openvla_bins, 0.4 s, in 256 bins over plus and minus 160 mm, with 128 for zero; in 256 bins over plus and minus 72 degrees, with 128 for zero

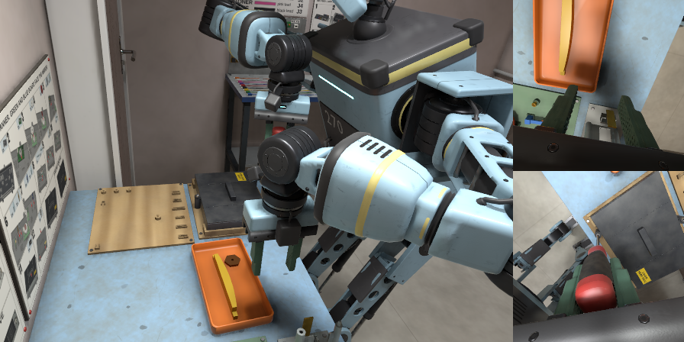R 45 -49 839, -8 87 48, -99 -11 4, 29. L 29 157 637, -9 87 49, 96 -6 28, 51. Base. Camera 1399, 9 -87 -48

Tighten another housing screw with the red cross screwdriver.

131 129 127 120 208 171 0 128 128 128 128 128 128 117 128 128 128
